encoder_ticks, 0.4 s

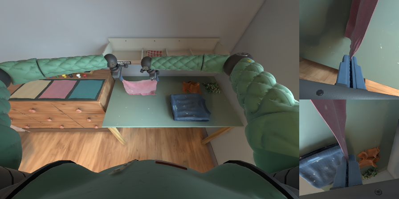R joints 81 25 -98 97 60 -98 -13, 805 -64 1042, 22 -40 -89, 97 0 24, 2. L joints 83 51 -98 106 72 -65 -32, 803 243 1048, 24 -10 -96, -97 0 -24, 2. Torso joints 869. Base. Head 0 52. Camera 143 3 1620, 61 0 -79, 0 -100 0
2970,2336,932,3149,2736,929,1897,2,2987,2633,934,3250,2868,1307,1683,2,869,0,0,2048,2048,2638

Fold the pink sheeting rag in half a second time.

2947,2351,901,3227,2648,934,1992,0,2948,2672,922,3334,2725,1351,1772,0,870,0,0,2048,2048,2638
